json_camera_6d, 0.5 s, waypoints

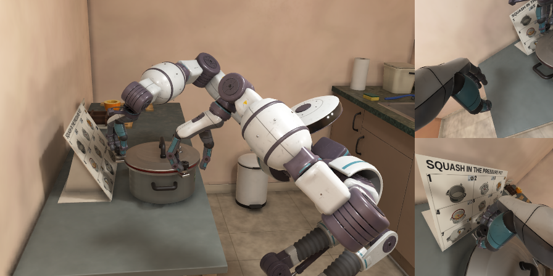R -333 38 1556, -3 94 35, -60 -30 74, 40, tips 22 27 153, 34 88 154, 9 87 154. L -46 75 1194, -4 94 34, 98 -3 18, 47, tips 22 -24 153, 34 -91 155, 9 -91 154. Base. Camera 762, 4 -94 -34
{"right": {"position": [-0.333, 0.038, 1.556], "rotation": [-0.799, 0.183, -0.573, -0.601, -0.297, 0.742], "gripper": 0.040, "thumb": [0.022, 0.027, 0.153], "index": [0.034, 0.088, 0.154], "middle": [0.009, 0.087, 0.154]}, "left": {"position": [-0.046, 0.075, 1.194], "rotation": [-0.181, -0.343, 0.922, 0.983, -0.025, 0.184], "gripper": 0.047, "thumb": [0.022, -0.024, 0.153], "index": [0.034, -0.091, 0.155], "middle": [0.009, -0.091, 0.154]}, "base": [0.000, 0.000, 0.000]}

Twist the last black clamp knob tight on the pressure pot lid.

{"right": {"position": [-0.333, 0.037, 1.557], "rotation": [0.045, 0.349, -0.936, -0.998, -0.016, -0.054], "gripper": 0.039, "thumb": [0.021, 0.027, 0.153], "index": [0.034, 0.088, 0.154], "middle": [0.009, 0.088, 0.155]}, "left": {"position": [-0.046, 0.075, 1.195], "rotation": [-0.181, -0.342, 0.922, 0.983, -0.025, 0.184], "gripper": 0.047, "thumb": [0.021, -0.024, 0.153], "index": [0.034, -0.092, 0.155], "middle": [0.009, -0.092, 0.154]}, "base": [0.000, 0.000, 0.000]}
